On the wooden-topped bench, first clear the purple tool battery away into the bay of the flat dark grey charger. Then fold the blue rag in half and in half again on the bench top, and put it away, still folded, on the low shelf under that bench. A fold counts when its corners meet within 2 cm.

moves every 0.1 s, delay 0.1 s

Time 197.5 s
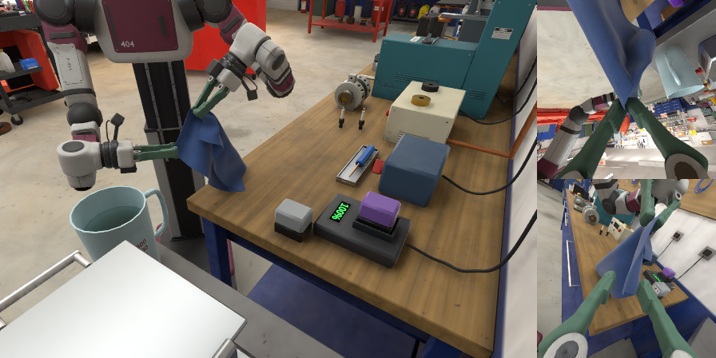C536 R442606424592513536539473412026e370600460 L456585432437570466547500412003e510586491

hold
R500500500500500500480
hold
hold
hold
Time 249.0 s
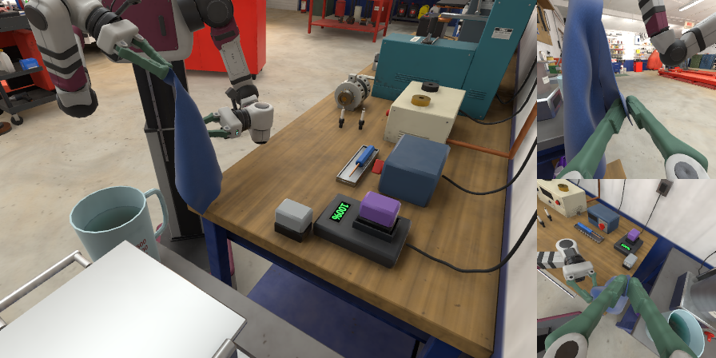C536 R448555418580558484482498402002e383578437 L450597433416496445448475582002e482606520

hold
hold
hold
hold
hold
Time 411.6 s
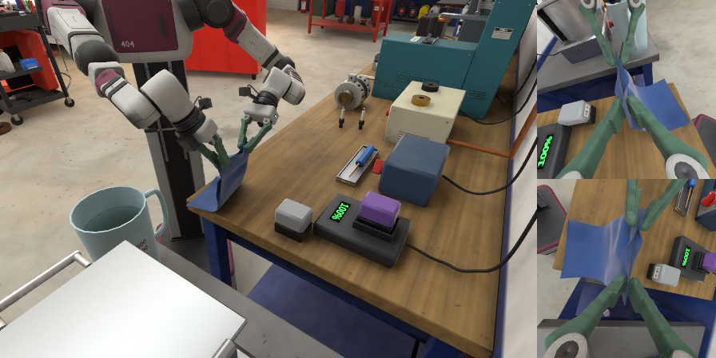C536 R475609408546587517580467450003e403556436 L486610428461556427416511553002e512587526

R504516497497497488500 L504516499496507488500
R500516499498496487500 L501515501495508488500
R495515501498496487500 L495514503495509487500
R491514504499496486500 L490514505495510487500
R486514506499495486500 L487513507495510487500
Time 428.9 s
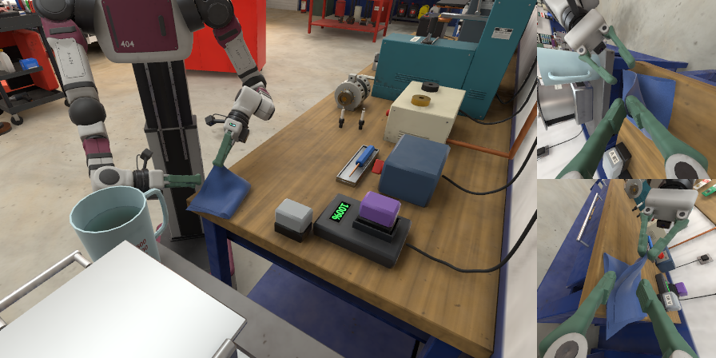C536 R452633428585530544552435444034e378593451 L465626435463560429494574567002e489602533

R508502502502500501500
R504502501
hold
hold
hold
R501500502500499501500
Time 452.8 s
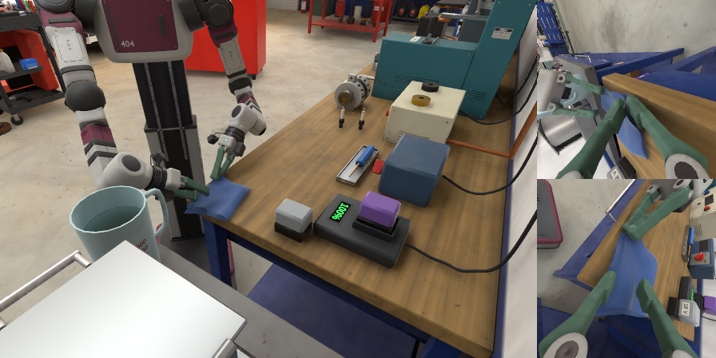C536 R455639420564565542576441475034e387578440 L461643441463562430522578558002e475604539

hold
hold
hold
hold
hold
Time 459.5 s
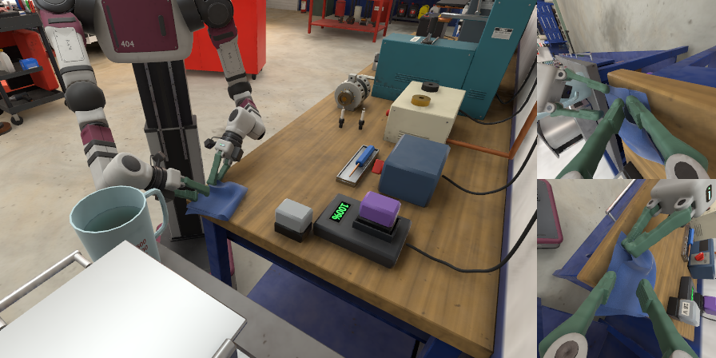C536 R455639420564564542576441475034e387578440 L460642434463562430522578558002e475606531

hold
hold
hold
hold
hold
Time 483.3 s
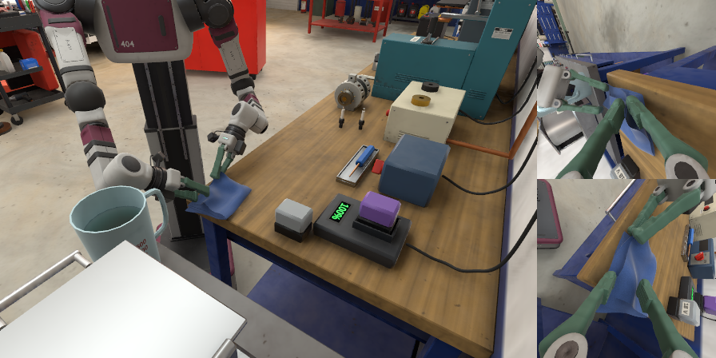C536 R455639420564564542576441474034e387578439 L462640439463562431522578558002e478604537

hold
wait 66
R501501501 L501500501
R501501502 L502500502
R502501504 L502500503
R503501506 L503500505
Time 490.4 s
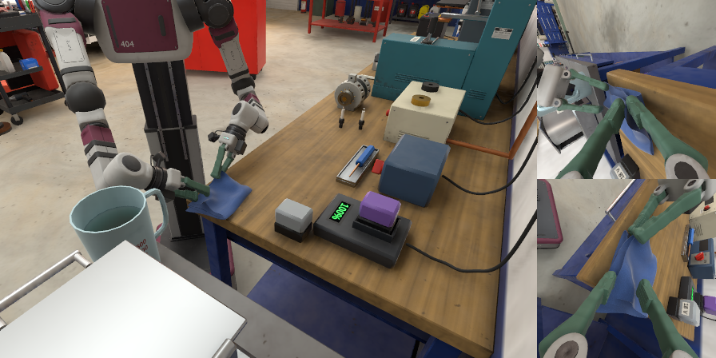C536 R456639420564564542576441474034e387580441 L462640440463562431522578558002e478604537

R504501506 L503500506
R504501507 L504500506
R504501507 L504500505
R504501507 L504501505
R503501506 L503501505
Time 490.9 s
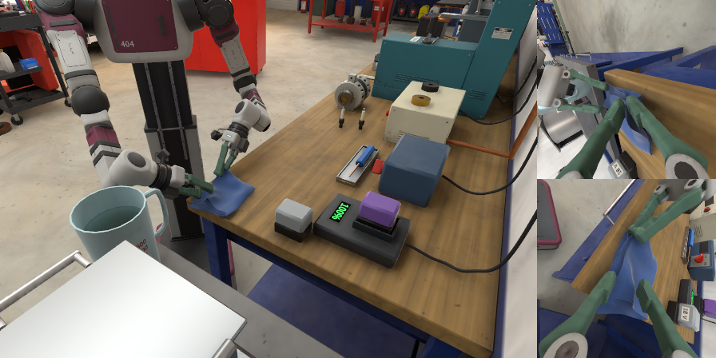C536 R458639423564565542576441475034e387583443 L464640443463562431522578558002e480603540

R503501505 L503500505
R502501504
hold
hold
hold
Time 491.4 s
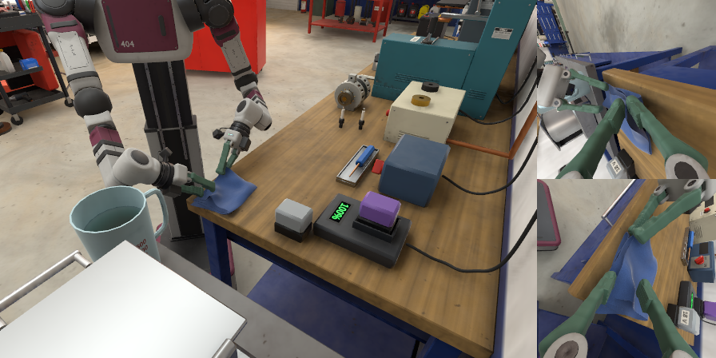C536 R459639425564565542576441475034e387585445 L465640444463562431522578558002e481602542

hold
hold
hold
hold
hold
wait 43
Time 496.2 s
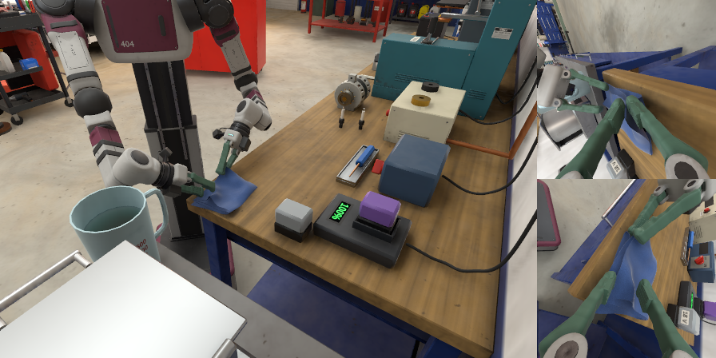C536 R459639425564564542576441474034e387585445 L465640444463562431522578558002e481602542

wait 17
R500499501
R500497501
R500494500
R498491500
R494490500
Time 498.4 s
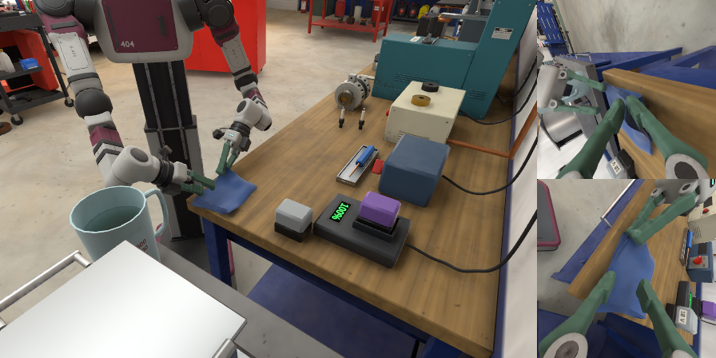C536 R459637425564565542576441475034e387586446 L465640444463562431522578558002e481602542

R490489498
R488490495
R488491494
R490493495
R492495496
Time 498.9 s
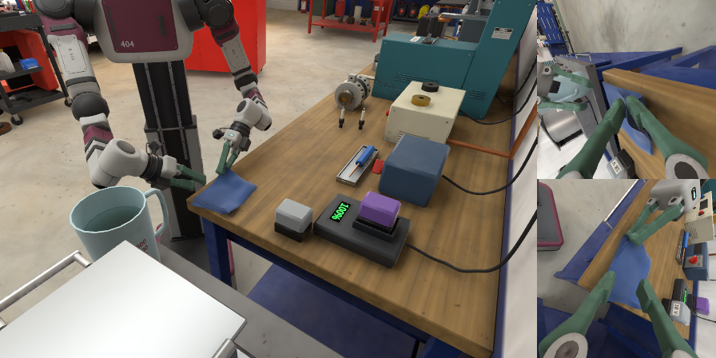C536 R453631423564565542576441474034e383589448 L465640444463562431522578558002e481602542

hold
hold
hold
hold
hold
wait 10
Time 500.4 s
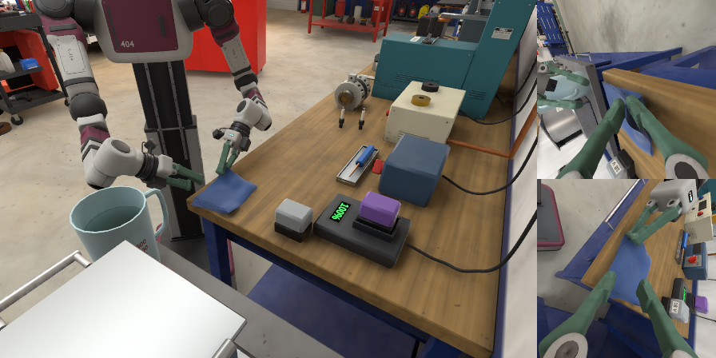C536 R451630422564564542576441475034e382589448 L465640444463562431522578558002e481602542

hold
hold
hold
hold
hold
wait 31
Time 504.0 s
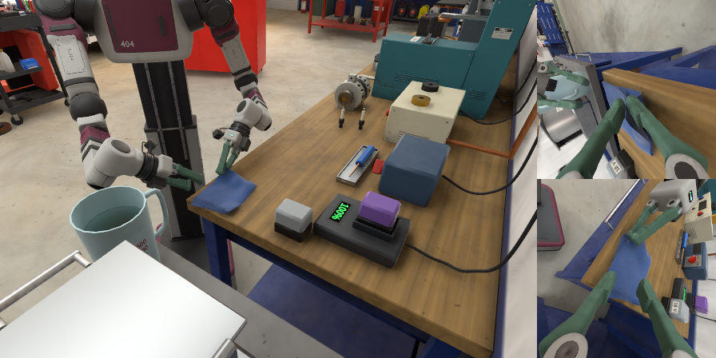C536 R451630422564564542576441475034e382589448 L465640444463562431522578558002e481602542

hold
hold
hold
hold
hold
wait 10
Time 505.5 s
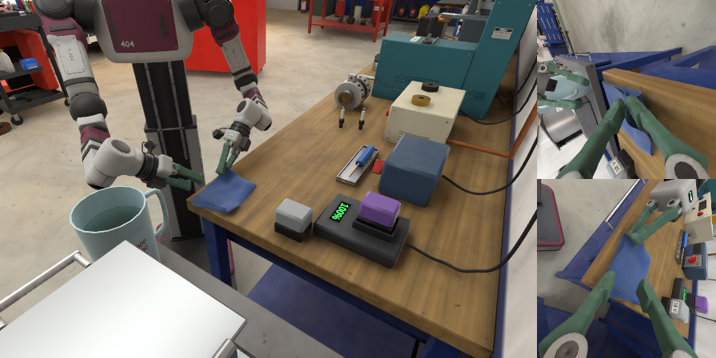C536 R451630422564564542576441475034e382589448 L465640444463562431522578558002e481602542

hold
hold
hold
R505506499
R510512498
R510513498
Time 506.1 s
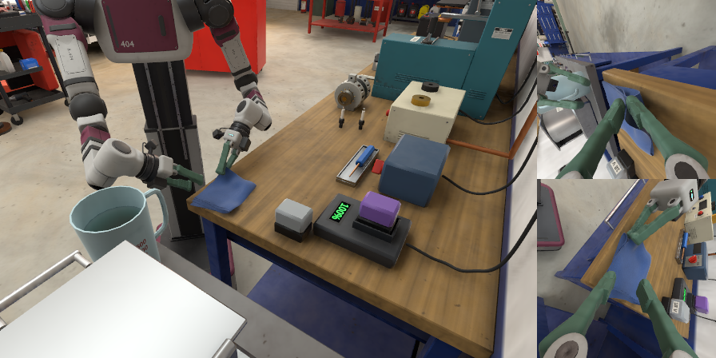C536 R452632422564564542576441475034e382588447 L465640444463562431522578558002e481602542

R508512498
R505509499
R503507500
R501505500
R500504500
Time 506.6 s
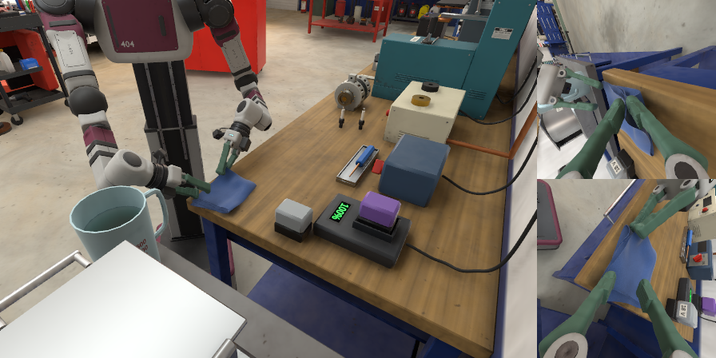C536 R456638422564564542576441474034e386582442 L465640444463562431522578558002e481602542

hold
hold
R500501500
R501501501 L501500501
R502501503 L502500502
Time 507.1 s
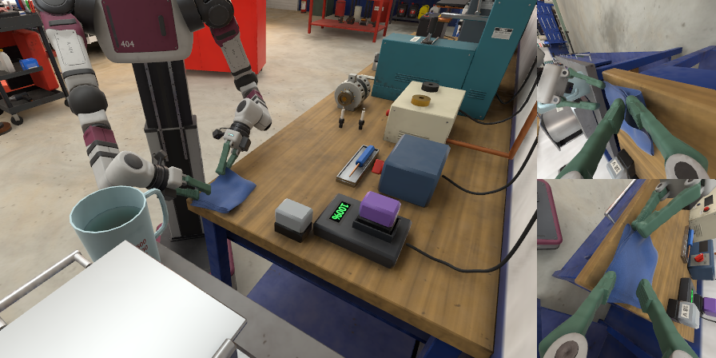C536 R456638422564564542576441475034e386581442 L465640444463562431522578558002e481602542

R503501505 L502500503
R504501506 L503500504
R504501506 L503500505
R504501506 L503501505
R503501506 L503500503
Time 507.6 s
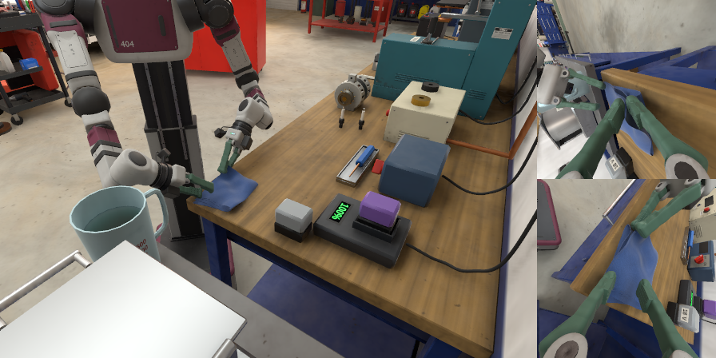C536 R458639424564565542576441475034e387583444 L467640447463562431522578558002e482601544

R502501504 L502500502
hold
R501499501
R500498501
R499495500
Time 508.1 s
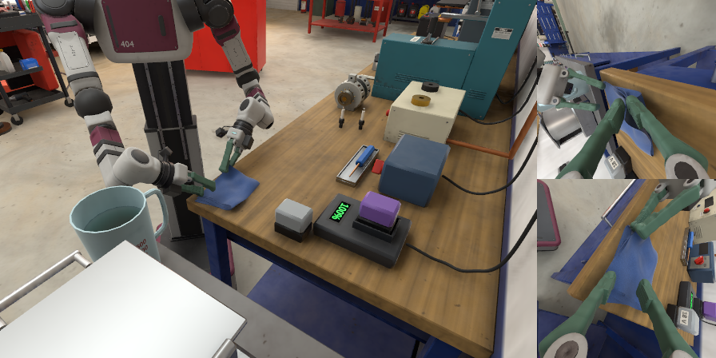C536 R459638425564565542576441475034e387585446 L467640447463562431522578558002e482600545

R498492500
R495491498
R492491496
R491494494
R492497493 L500500500
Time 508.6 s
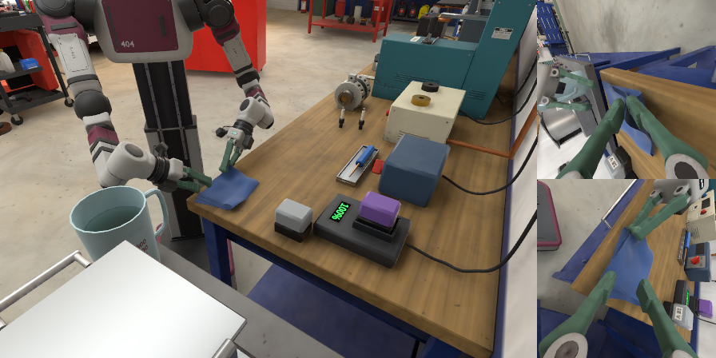C536 R456634424564565542576441475034e385587447 L467640447463562431522578558002e482600545

hold
R499499499
hold
hold
hold
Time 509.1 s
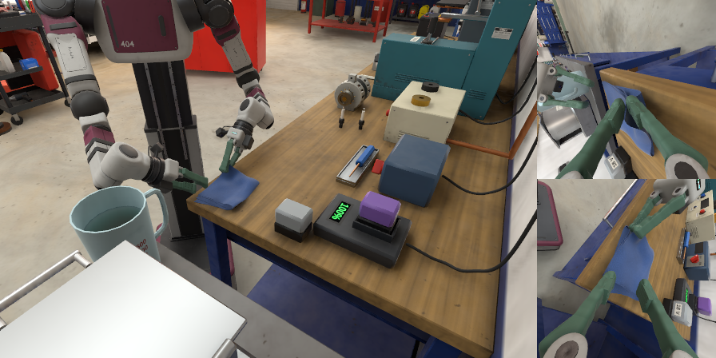C536 R455633423564564542576441475034e384587446 L468640447463562431522578558002e482600545

hold
hold
hold
hold
hold
hold
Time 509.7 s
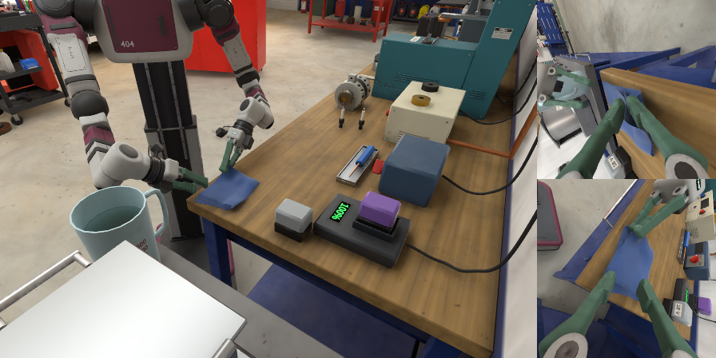C536 R455633423564564542576441475034e384587446 L467640447463562431522578558002e482600545

hold
hold
hold
hold
hold
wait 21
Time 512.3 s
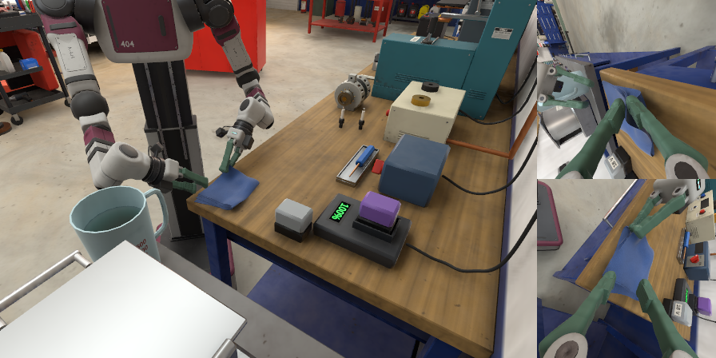C536 R455633423564564542576441475034e384587446 L467640447463562431522578558002e482600545

hold
hold
hold
hold
hold
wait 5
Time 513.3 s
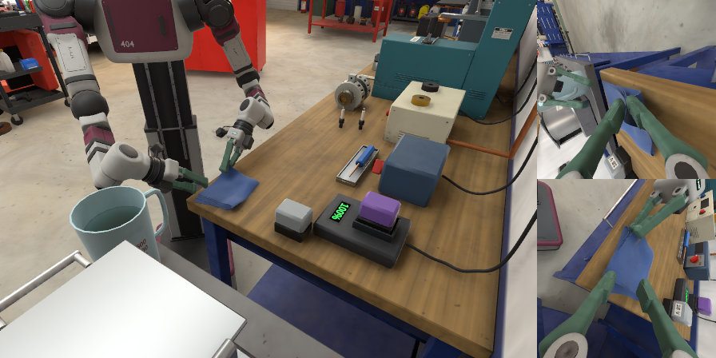C536 R455633423564564542576441475034e384587446 L467640447463562431522578558002e482600545

hold
hold
hold
hold
hold
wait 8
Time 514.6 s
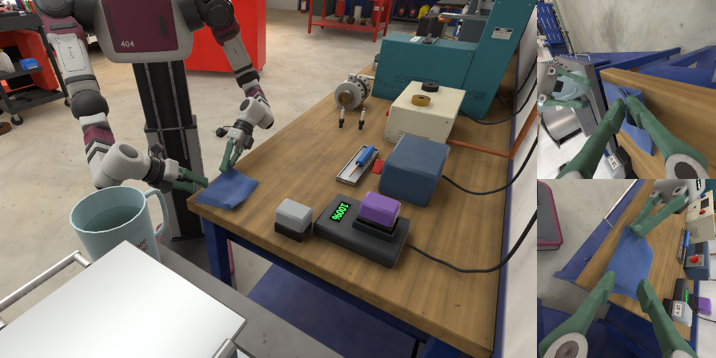C536 R455633423564564542576441475034e384587446 L467640447463562431522578558002e482600545

hold
hold
hold
hold
hold
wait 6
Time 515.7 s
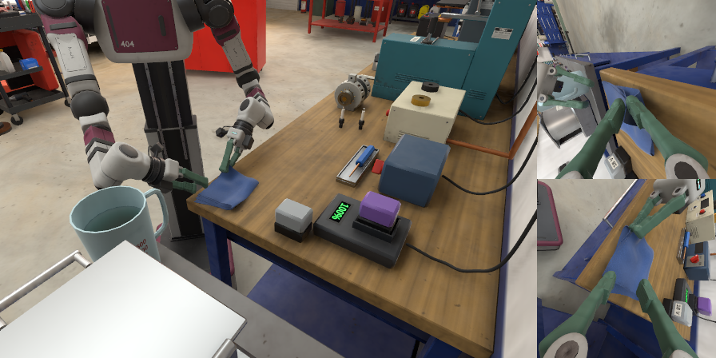C536 R455633423564564542576441475034e384587446 L467640447463562431522578558002e482600545

R501505497
R503510493
R504510493
R503508496
R501507499
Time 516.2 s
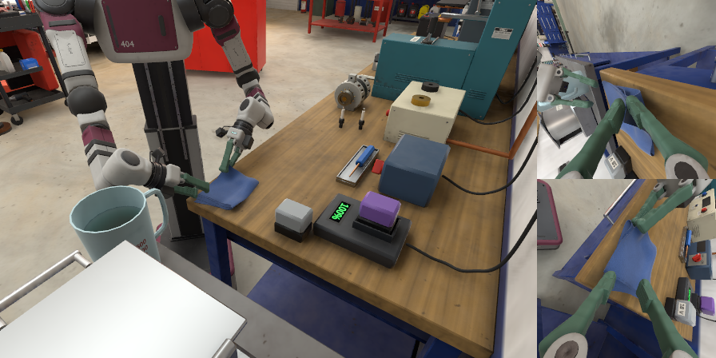C536 R456637420564564542576441474034e386580441 L468640447463562431522578558002e482600545

R500505500
R499503500
R500502500
hold
hold
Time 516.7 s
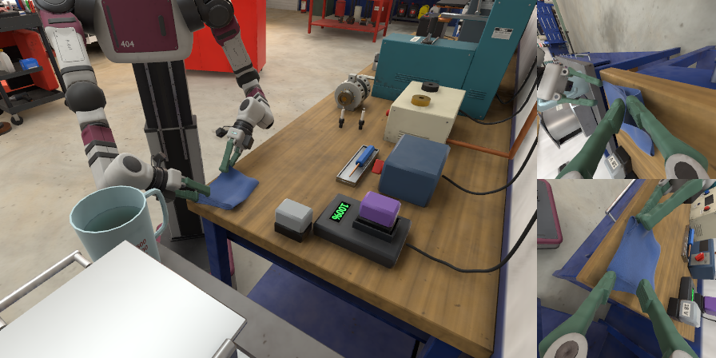C536 R456639420564564542576441474034e387578439 L467640447463562431522578558002e482600545

L499500499
L498500498
L498500496
L498501495
L497501495
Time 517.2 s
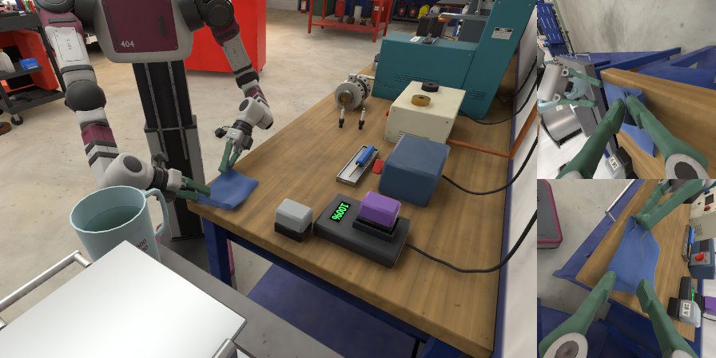C536 R456639420564564542576441475034e387578439 L467640446463562431522578558002e482601543

L497501495
L498500495
L498500496
L499500497
hold
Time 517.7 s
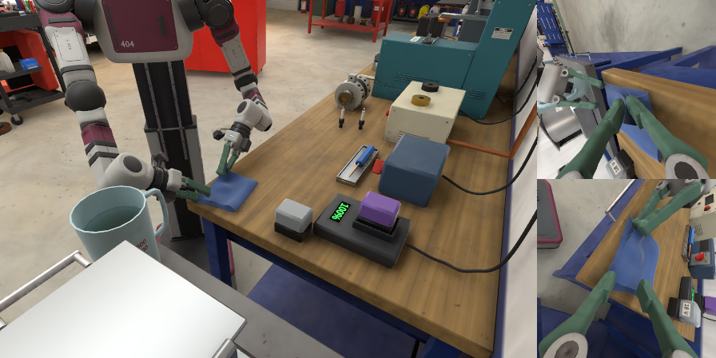C536 R456639420564564542576441475034e387578439 L465640444463562431522578558002e481602541

hold
L499500500
hold
L500500500
hold
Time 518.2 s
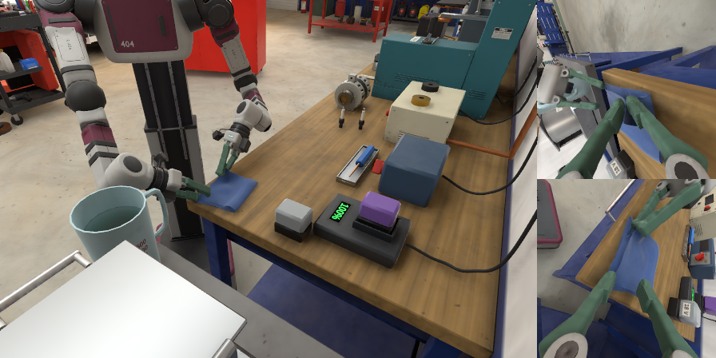C536 R456639420564564542576441475034e387578439 L465640443463562431522578558002e480602541

hold
hold
R499498499
R499495499
R498492500
R496490501
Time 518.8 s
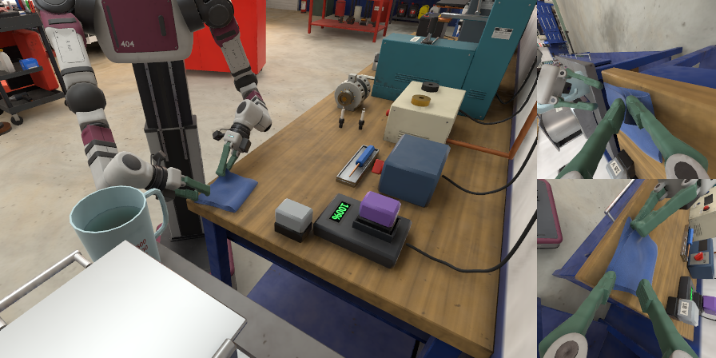C536 R456637420564565542576441475034e386581441 L465640443463562431522578558002e480602541

R494489503
R493489506
R495491507
R498493507
R499496504
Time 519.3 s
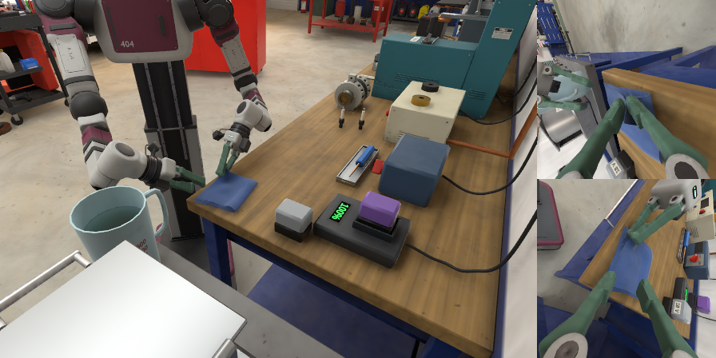C536 R453632422564565541576441474034e383588447 L465640443463562431522578558002e480602541

hold
hold
R505506502
R510511505
R511512505
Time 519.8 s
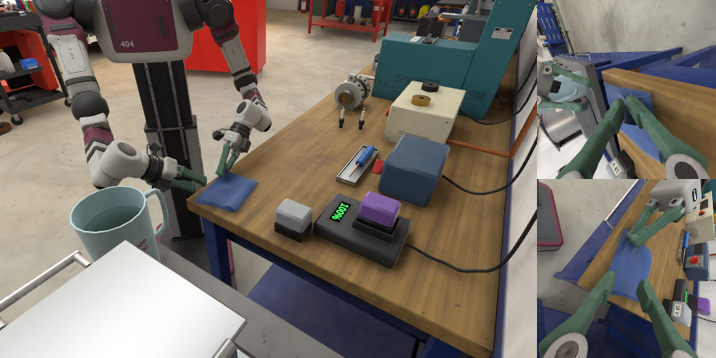C536 R455634424564564542576441474034e384588447 L465640443463562431522578558002e480602541

R509511504
R505509502
R502506500
R501504500
hold
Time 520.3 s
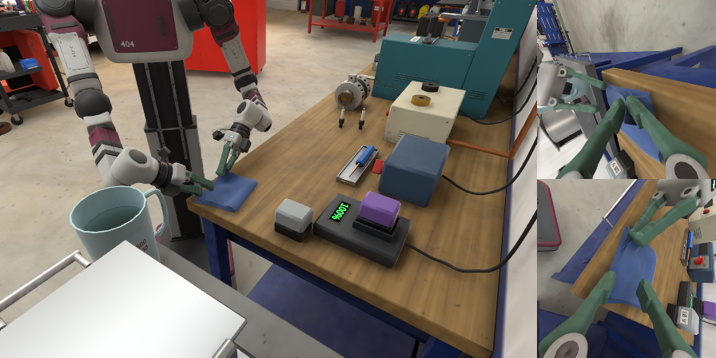C536 R458638425564564542576441475034e386586446 L465640443463562431522578558002e480602541

R500501500
R499501499
R499501498
R498501497
R498501497
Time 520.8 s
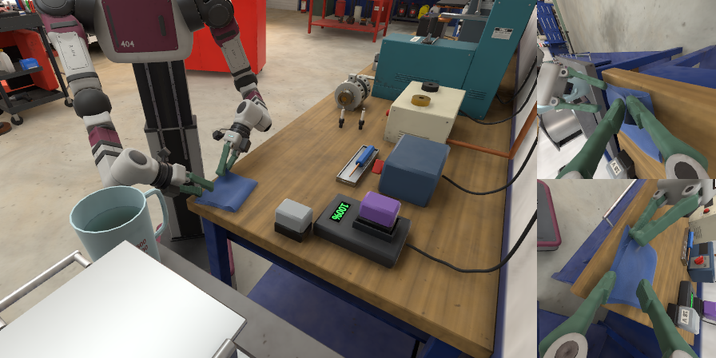C536 R458638425564564542576441474034e386585445 L465640443463562430522578558002e480602541

R498501497
hold
hold
R500501500
hold
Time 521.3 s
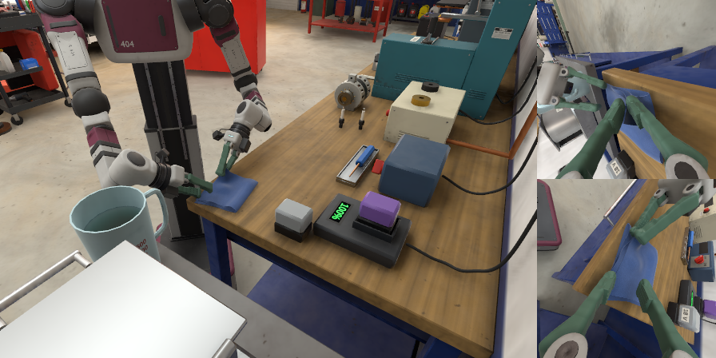C536 R457639424564564542576441474034e386584445 L465640443463562431522578558002e480602541

hold
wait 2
L500500500500500500510
L500498500500500500508
L500497500500500500516
L500496499
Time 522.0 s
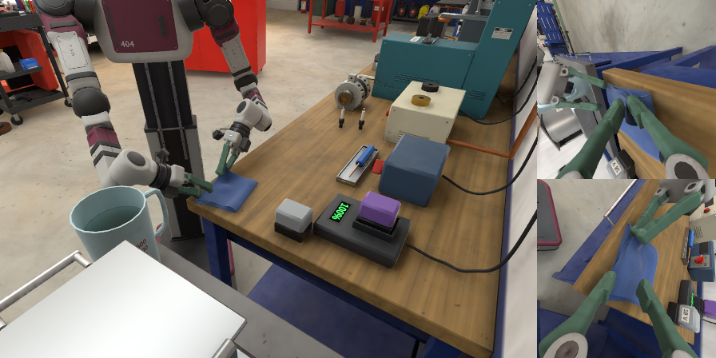C536 R457639424564564542576441475034e386584445 L465639444463562431522578558010e481602541

L500496499
L500497500
hold
hold
L501500501
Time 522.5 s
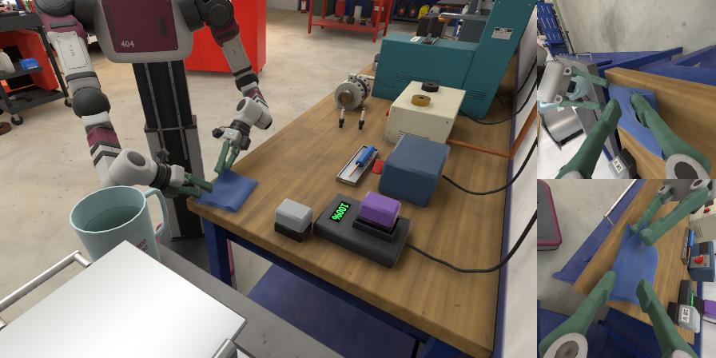C536 R457639424564564542576441475034e386584445 L465638444463562431522578558018e481602541

L502499503
L503498505
L504497507
L504496509
L505496511
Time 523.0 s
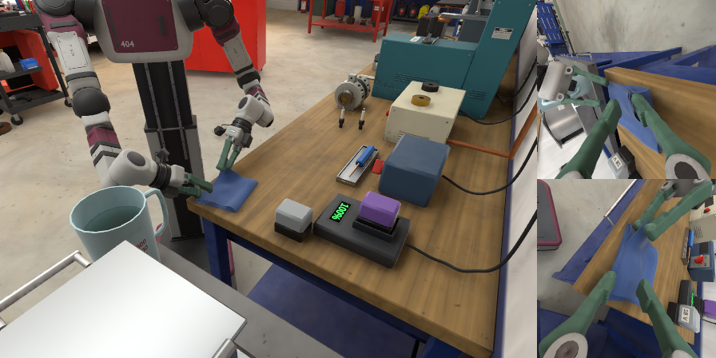C536 R457639424564564542576441474034e386584445 L467637447463562431522578558018e484600545

L506495511
L507493511
L507491511
L506488511
L505487509
